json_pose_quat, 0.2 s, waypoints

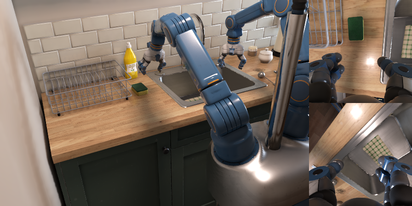R 513 -213 1060, 0 0 -100, 72 70 0, 68, tips 0 -46 116, 15 45 117, -15 45 117. L 632 184 1077, 26 12 -96, 6 -99 -11, 70, tips 0 46 116, 15 -47 117, -15 -47 117. Camera -603 672 1604, 81 -33 -48, -39 -92 -5
{"right": {"position": [0.513, -0.213, 1.060], "rotation": [0.002, -0.389, -0.921, 0.002], "gripper": 0.068, "thumb": [0.000, -0.046, 0.116], "index": [0.015, 0.045, 0.117], "middle": [-0.015, 0.045, 0.117]}, "left": {"position": [0.632, 0.184, 1.077], "rotation": [0.060, -0.989, -0.021, -0.133], "gripper": 0.070, "thumb": [0.000, 0.046, 0.116], "index": [0.015, -0.047, 0.117], "middle": [-0.015, -0.047, 0.117]}}

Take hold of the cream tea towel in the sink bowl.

{"right": {"position": [0.524, -0.206, 1.048], "rotation": [0.002, -0.456, -0.890, 0.002], "gripper": 0.070, "thumb": [0.000, -0.048, 0.116], "index": [0.015, 0.046, 0.117], "middle": [-0.015, 0.046, 0.117]}, "left": {"position": [0.669, 0.192, 1.053], "rotation": [0.069, -0.984, -0.026, -0.160], "gripper": 0.077, "thumb": [0.000, 0.051, 0.116], "index": [0.015, -0.048, 0.117], "middle": [-0.015, -0.048, 0.117]}}
